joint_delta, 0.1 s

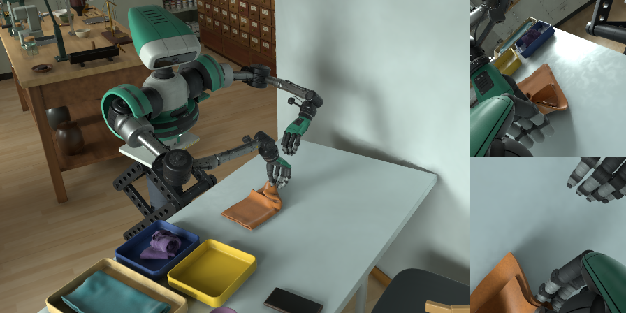R joints 72 11 -78 83 70 -69 -15, 455 112 59, -3 -20 -98, 13 97 -21, 0, tips 17 43 123, 24 56 126, 4 54 125, -13 49 122, -27 51 109. L joints 46 73 -43 97 121 -81 -85, 421 293 117, -1 -14 -99, 13 98 -14, 44, tips 15 -18 124, 21 -76 125, 4 -76 125, -13 -77 122, -28 -79 109. Torso joints 229. Base. Camera 1377 -1274 1075, -55 69 -47, 80 60 -6

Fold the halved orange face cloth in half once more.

R498482492476493502498500t502523489i496483493m500493497r500500500l500500500 L500500500500500500500499t499499500i500500500m500500500r500500500l500501500 B500500500
